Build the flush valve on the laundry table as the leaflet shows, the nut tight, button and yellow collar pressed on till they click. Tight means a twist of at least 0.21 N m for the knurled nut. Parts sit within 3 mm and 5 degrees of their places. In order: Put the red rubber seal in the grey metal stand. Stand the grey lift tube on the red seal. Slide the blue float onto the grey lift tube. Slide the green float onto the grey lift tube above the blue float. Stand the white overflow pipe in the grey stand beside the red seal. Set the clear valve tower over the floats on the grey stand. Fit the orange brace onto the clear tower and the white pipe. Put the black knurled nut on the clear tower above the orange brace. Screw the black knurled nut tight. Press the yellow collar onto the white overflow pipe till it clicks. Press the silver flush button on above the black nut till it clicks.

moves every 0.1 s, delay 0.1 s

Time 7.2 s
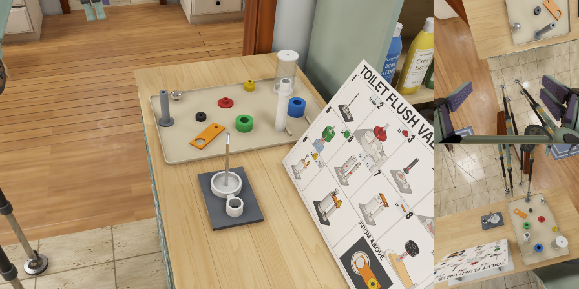C542 R427617510513599489504489401120e352604553

hold
B503497494
B512489480
B522478463
B527471452
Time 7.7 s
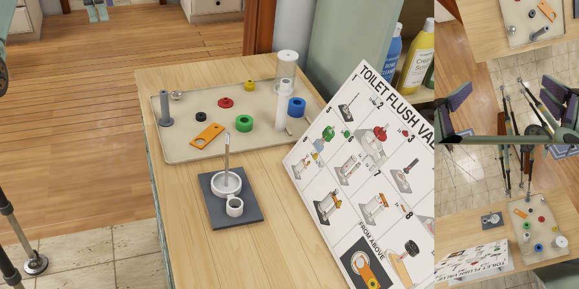C542 R433617504513598488500488401120e357604551

B528471450
B523477459
B513487477
hold
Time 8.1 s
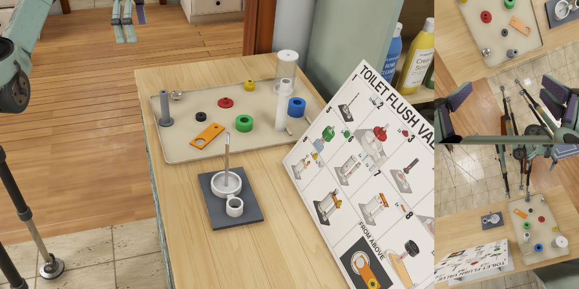C542 R455618479510599487486489402120e385604536

hold
hold
hold
hold
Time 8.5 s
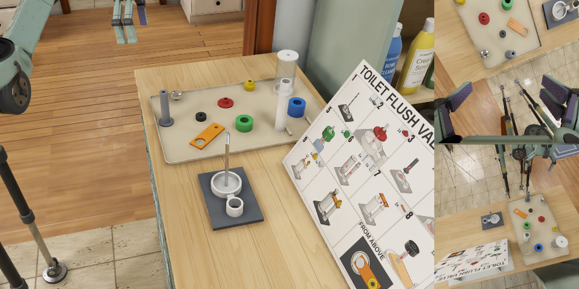C542 R454617479511599487486489402120e387604535

hold
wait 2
R509503501500499497460
R520506503501497494460
R533510505501495490460
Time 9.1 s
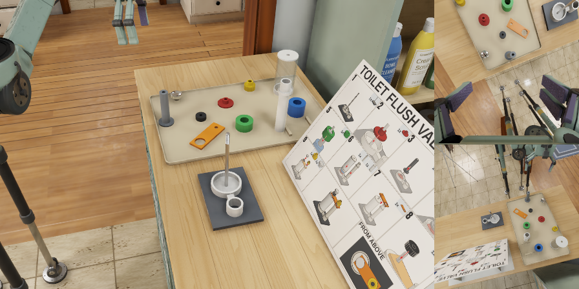C542 R456618479512598487487489402119e388605535

R543512506502493487462
R549514507502492485500
R550515507503492484500
R550515507504492483500
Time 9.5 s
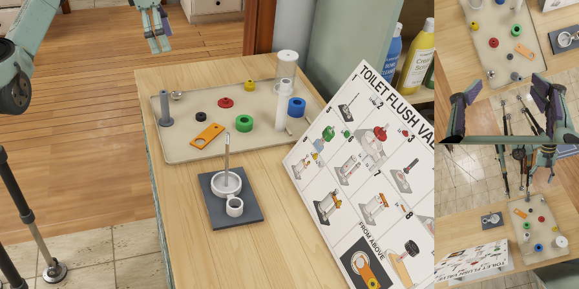C542 R473623481530595491494493400087e391607535

R550514507504493483500
R544512507503494485500
R537511506503494487500
R526507504502495491500
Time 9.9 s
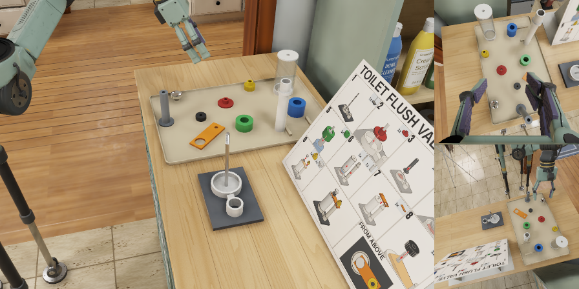C542 R494629484550587500504498400075e396609535

R515504502502497494500
R508502501501499496500
R504501500
hold
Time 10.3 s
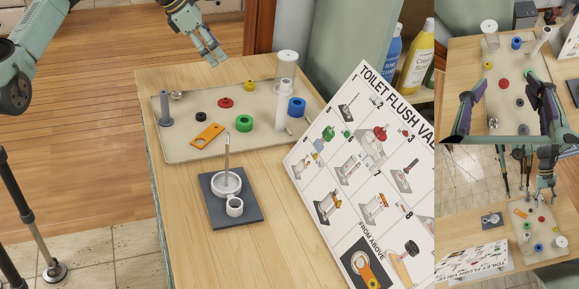C542 R502631486558581505509500400075e398609535

hold
hold
R500509502500500502460
R501520503500500504460
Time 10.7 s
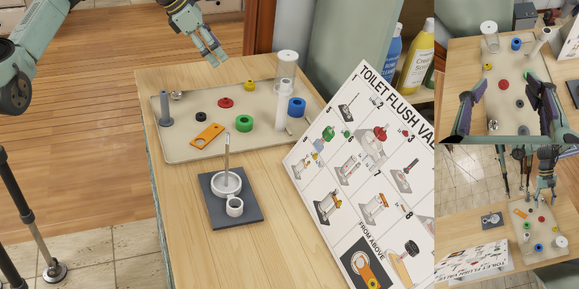C542 R502631486558581505509500400075e398610535

R502533505499500507460
R502541506499500509461e510517503
R504542505500500507500
R505535503500500504500
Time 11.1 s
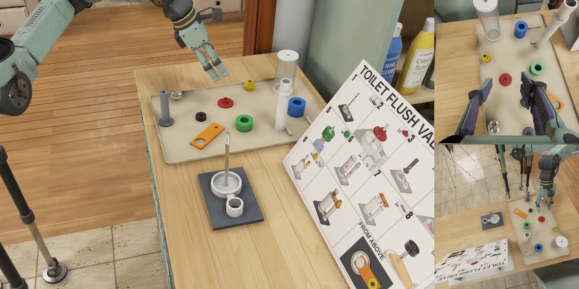C542 R503647488549587504509500400051e401614536

R503525502
R502515501500500501500
R501508500
R501503500
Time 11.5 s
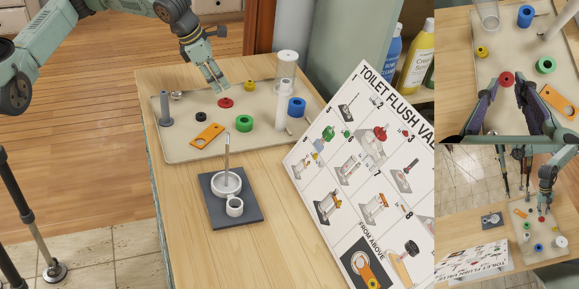C542 R505656489547588504508500400032e403619536

hold
hold
hold
R503509500
R505518501
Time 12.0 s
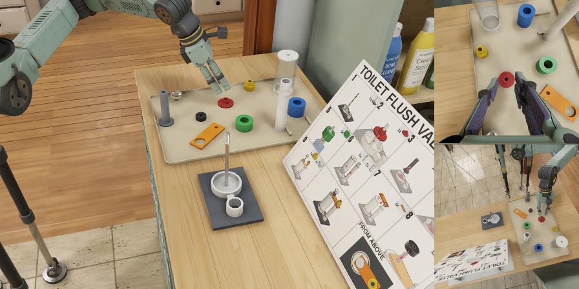C542 R505657489547588504508500400032e403620536

R507522501
R507521500
R506516500
R504510501499499500500
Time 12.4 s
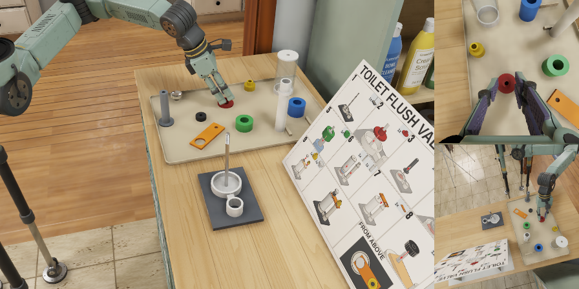C542 R508666489546589504508500400032e405623537

R502505501
hold
R500501500500500500476
hold
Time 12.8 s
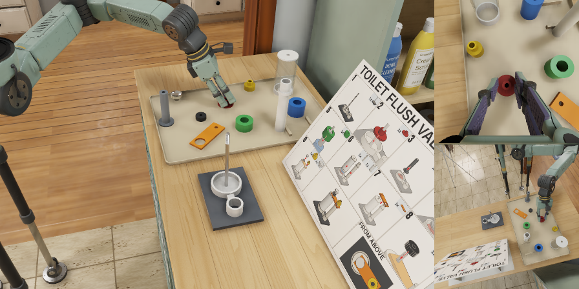C542 R509668489546588504509499400032e406625537

hold
R500501501501500500500
hold
R500500500
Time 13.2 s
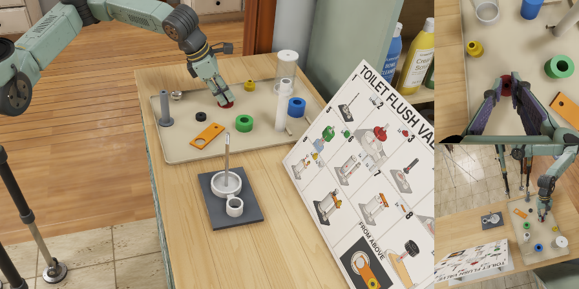C542 R509668489546588504509500400017e406625537

hold
hold
hold
hold
R500491499
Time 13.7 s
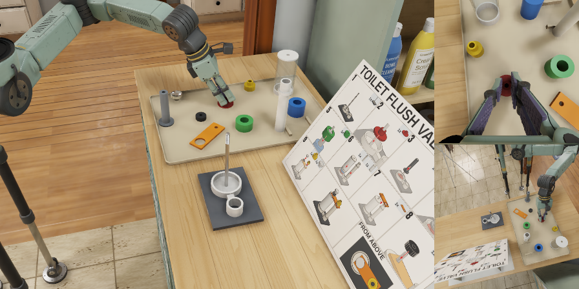C542 R509668489546588504509500400017e406625537

R500481496500501500500
R500472486500502500500
R500468474500504500500
R500470462500506500500
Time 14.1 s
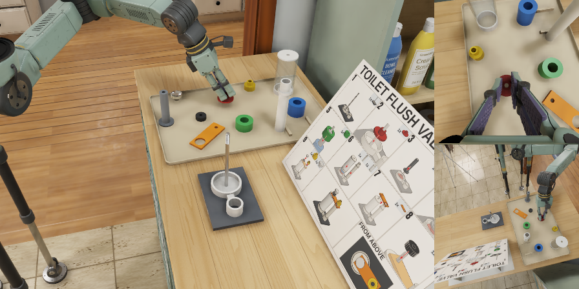C542 R509661487547588503508500400017e407621535

R500474456500507500500
R500476453500507500500
R500476452500507500500
R500477452500508500500
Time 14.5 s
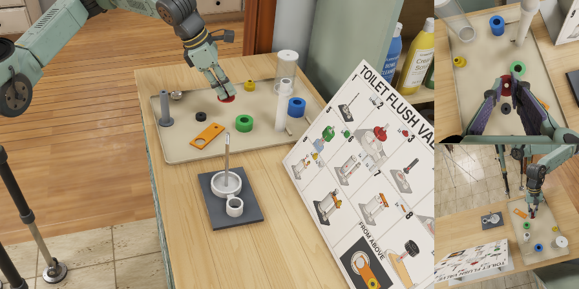C542 R509649469547588499498500400017e415614529

R500477453499508500500e524490479
R501476452499507500500e531501477
R500477453500507500500e531500475
R500477453500507500500e527494472
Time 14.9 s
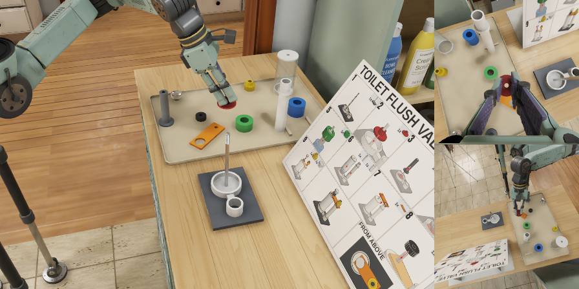C542 R508639448546588494487500401017e426610519

R500476453500507499500e529498469
R500476453500508500500e528498467
R500477453500508500500e522491466
R500479457500507499500
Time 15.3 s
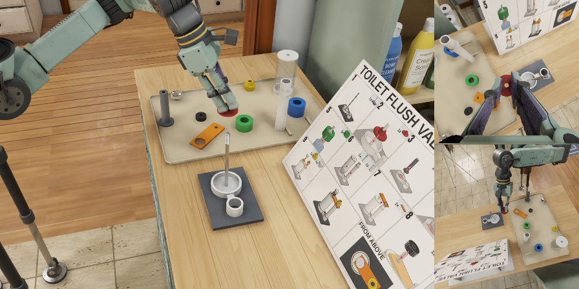C542 R508628427545589489476500403017e439608506

R500481460500506499500
R500492469500505500500
R500503478499503500500
R500509489499502499500
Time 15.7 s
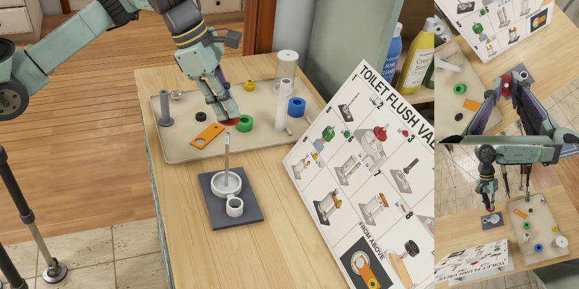C542 R508621410544589486467501406017e444603493

R500511496
R500508499
R500504500
hold
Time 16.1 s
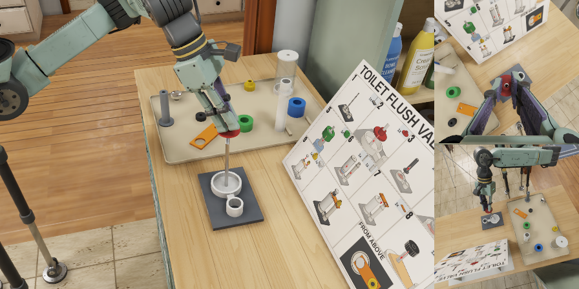C542 R508625407544588484466500406017e446605493

hold
hold
R500500500500500501500
R500501501
R499503501
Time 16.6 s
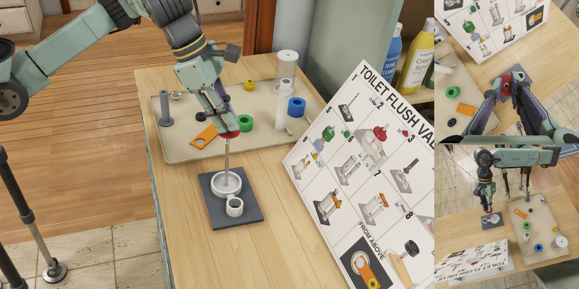C542 R508625407544589484466500406017e446605493

R499504500
R500505500
R500505500
R500504500
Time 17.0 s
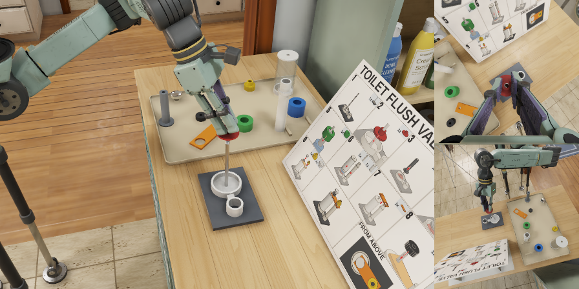C542 R508627407543589484466500406017e446606493

hold
hold
hold
R500508500
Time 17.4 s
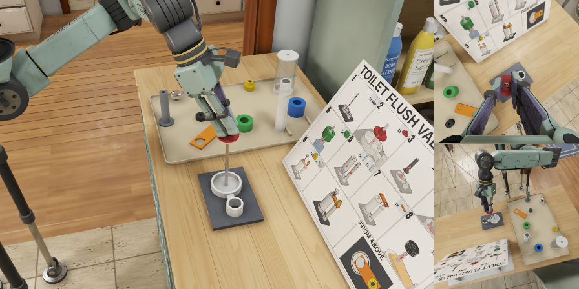C542 R508628407543589484466500406017e446606494

R500517500
R500525500
R500527500
R500528501
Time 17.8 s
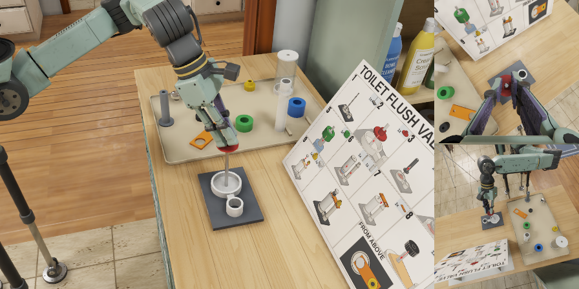C542 R508636407543589484466500406017e446609495

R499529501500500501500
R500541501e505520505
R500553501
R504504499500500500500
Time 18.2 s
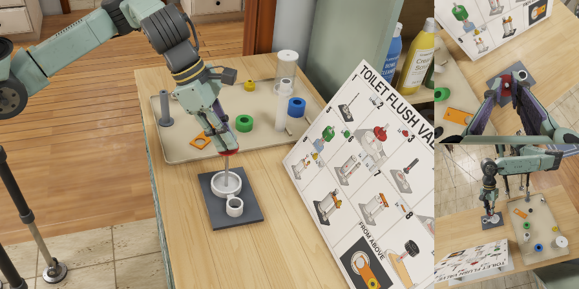C542 R508638407546587482466498406017e446612498

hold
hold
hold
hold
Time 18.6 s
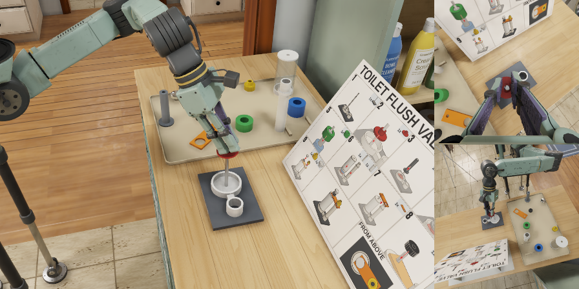C542 R509639407546587481466498406016e446612498

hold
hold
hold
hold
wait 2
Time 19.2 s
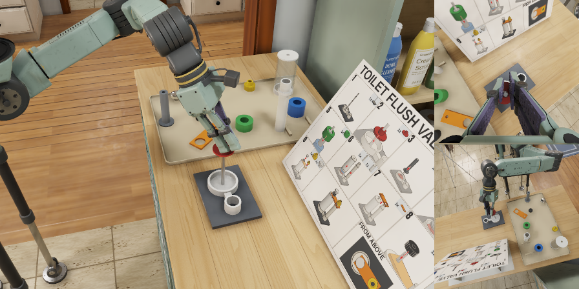C542 R509639407546587481466497406010e446612498

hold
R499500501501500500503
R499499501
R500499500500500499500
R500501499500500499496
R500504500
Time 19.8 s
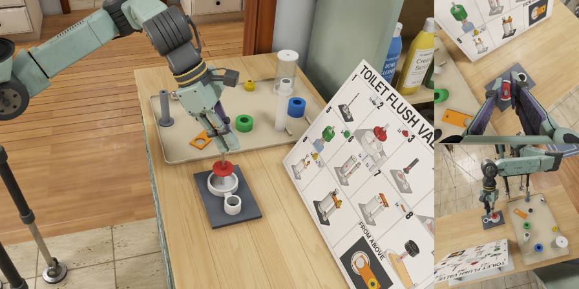C542 R509639407546587481466497406013e446612498

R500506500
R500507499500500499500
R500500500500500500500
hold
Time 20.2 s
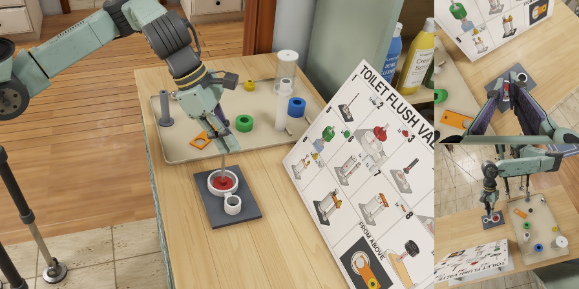C542 R509640407547586481466498406009e446613498

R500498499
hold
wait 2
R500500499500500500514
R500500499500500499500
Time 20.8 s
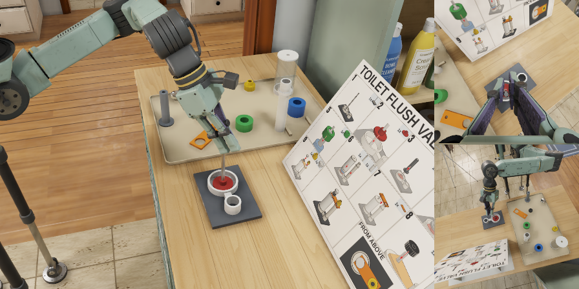C542 R509640407547586481466498406009e446612498

hold
hold
hold
R497495501
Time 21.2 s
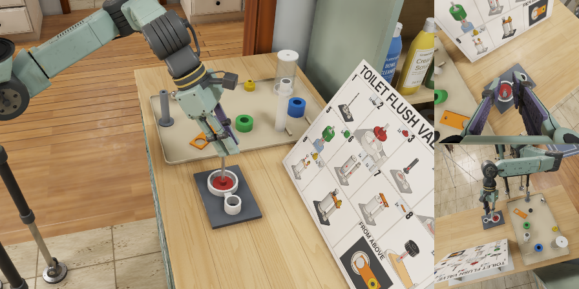C542 R509640407547586481466498406023e446612498

R493487503
R488478506
R483471508500500500521
R478474515
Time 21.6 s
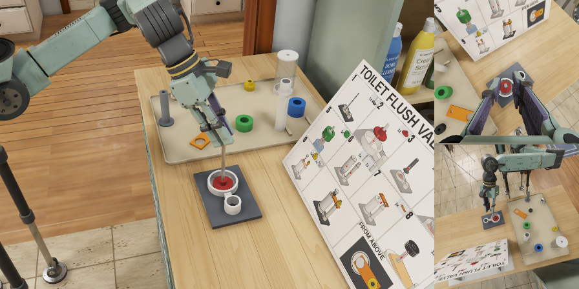C542 R505633408547586481466498406023e444610499

R475485525500501500500
R473497533
R471504539501502499500
R471508541e472519539
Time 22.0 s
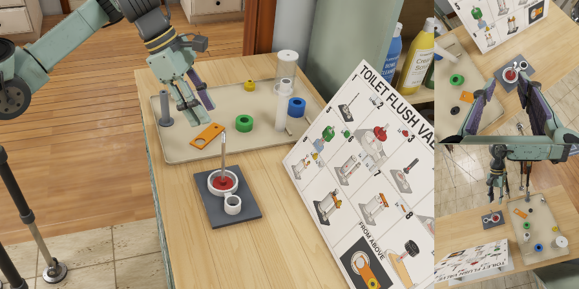C542 R494628420548585480465498406044e436608509

R471509543500502500500e470523537
R471509542500502500500e467524536
R470509542e465524533
R469509543501501500500
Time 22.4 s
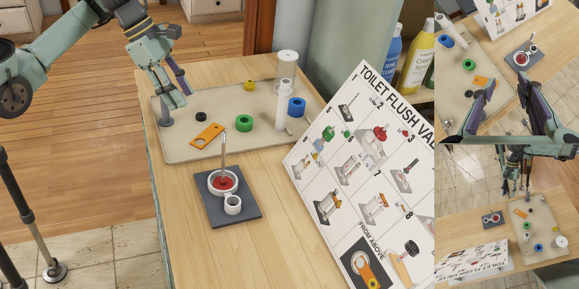C542 R481631438549584479462499407044e423617525

R470509542500502500500
R470509542500502500500
R470509543501502500500
R472509540501502499500
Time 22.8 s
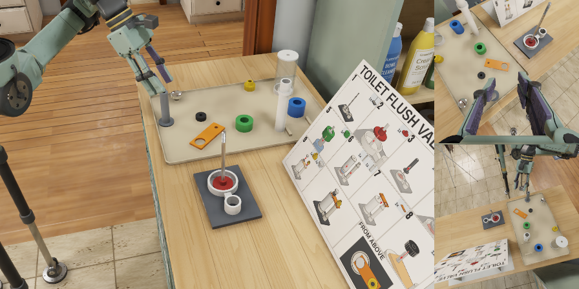C542 R468635456550584478460500408044e405629537

R474509537
R481512530500501500500
R490516520e482528503
R498518510
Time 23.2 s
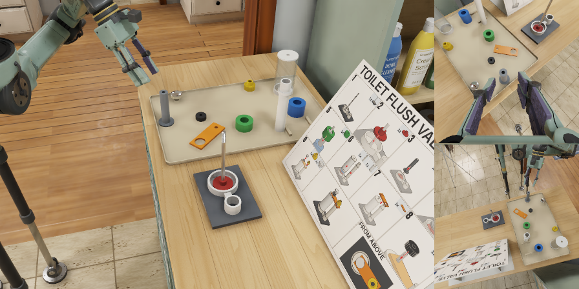C542 R458639471551583477458501409044e388642543

R503515503
R503509500
R502504499
R501502499
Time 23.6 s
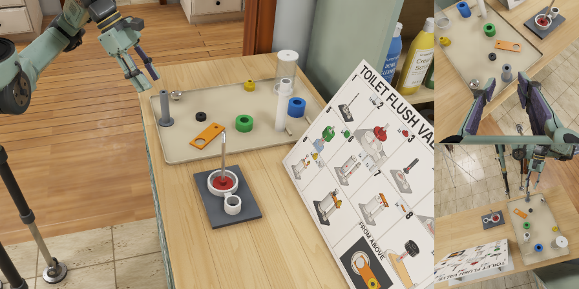C542 R459645472550583477458501409044e386649543

hold
hold
R501500500
R505505498
R510511495500501501500
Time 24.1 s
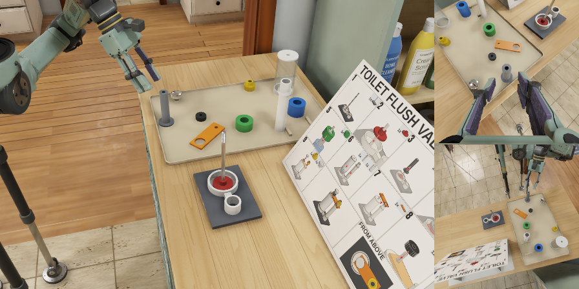C542 R459645472550583477458501409044e386649543

R515516493
R517518492
R515517493
R512513494
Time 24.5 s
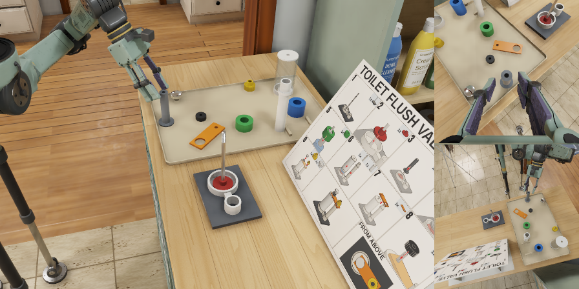C542 R465651469549584477457500410044e391652542

R508509496
R506506497
R503503499
hold
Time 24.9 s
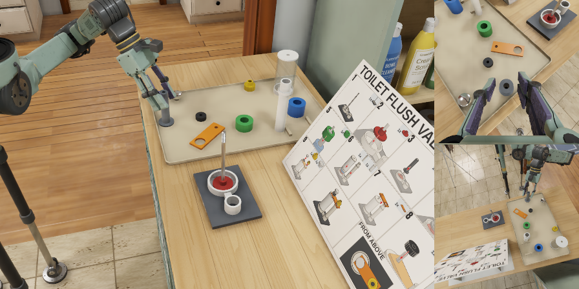C542 R469656467549584477457500410044e393654541

hold
R500500500500500500469
hold
hold
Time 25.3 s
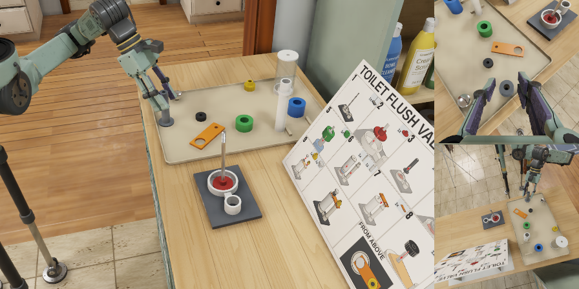C542 R470656467549584477457500410042e393654541

hold
hold
hold
hold
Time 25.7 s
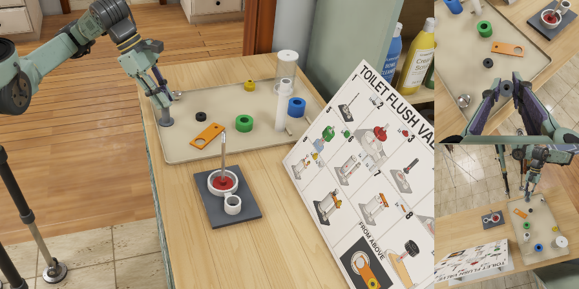C542 R470656467549584477457500410021e393654541

hold
hold
hold
R500490499
R502479497
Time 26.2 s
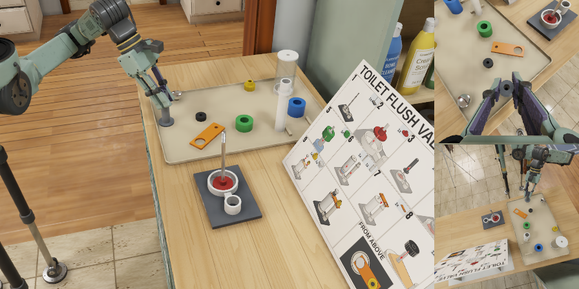C542 R470656467549584477457500410021e393654541

R507470488500499500500
R514467478
R520468468500499500500
R523471463500498500500
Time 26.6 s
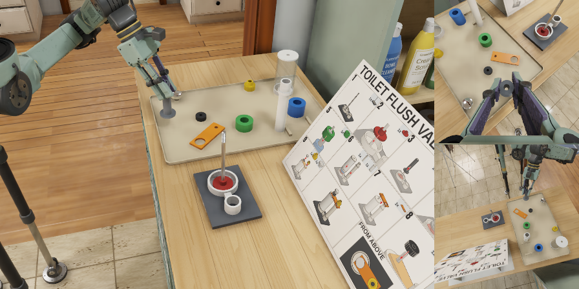C542 R473644462549584477458500409021e402642540

R524473462500498499500e540465477
R524472461500498499500e539468474
R524473461
R525473461500498499500
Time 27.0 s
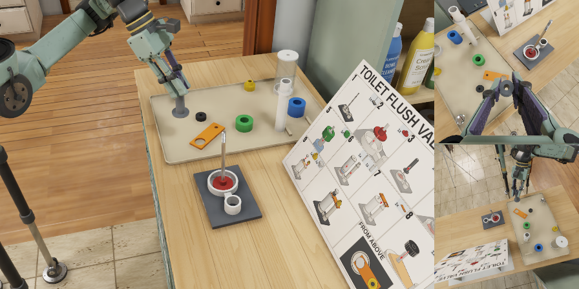C542 R483632446549584479461500408021e420625530

R525473460
R524473461499498499500
R524473462499498499500
R525473462500498498500
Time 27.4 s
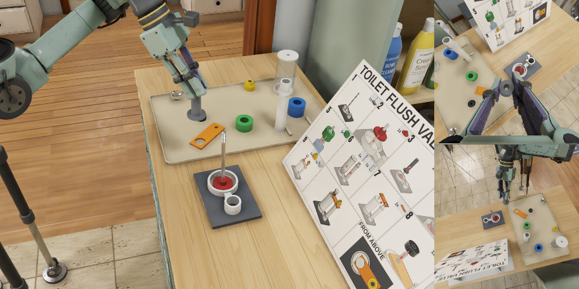C542 R494620428550584480463500407021e433611514

R523475464
R521479468500499499500e517486464
R517489476e518499471
R513500482500499499500e517509480
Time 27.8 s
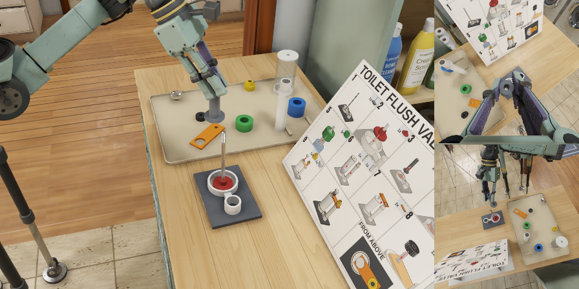C542 R503609413551584482465501406021e441601497

R507509490e511512491
R502511496
R500508500
hold
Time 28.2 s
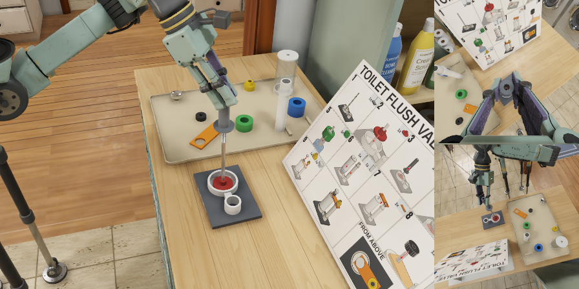C542 R507611407552584482466501406021e446604492

R500501500
hold
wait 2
R500501501499500500500
R500502502
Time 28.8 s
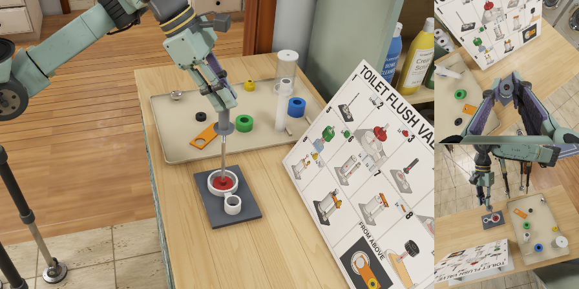C542 R507612407552584482466501406021e446605492

R501503503499500501500
R500504501
R500505500
R500505500
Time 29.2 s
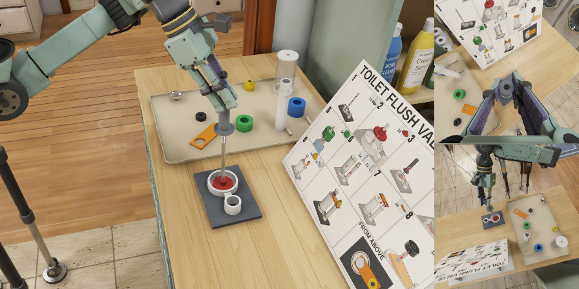C542 R507613408551584481466499406021e446606493

R500505500
R500505500
R500505500
R500505500
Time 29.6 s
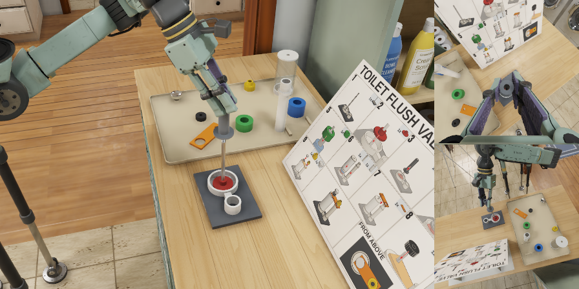C542 R507616408551584481466499406021e446607494

R500505500
R500505500
R500506500
R500506500
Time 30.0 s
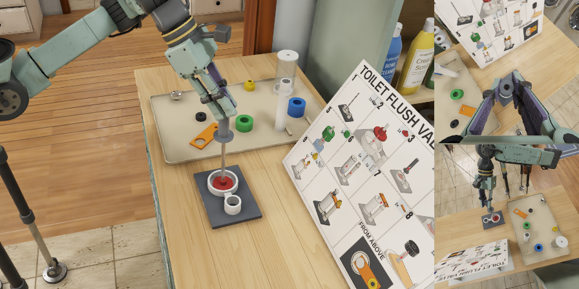C542 R507617408551584481466499406021e446608495

R500505500
R500504500
R500505500
R500505500
